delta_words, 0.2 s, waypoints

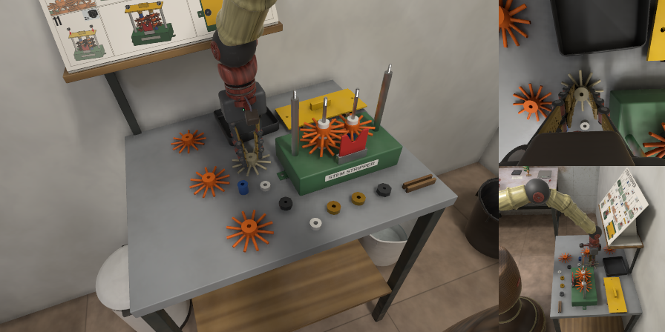R -55 514 558, 0 100 0, 95 0 31, 29. Base. Camera 545, -8 71 70, 99 11 0

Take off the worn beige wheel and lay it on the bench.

R right 0 open 18 B500500500
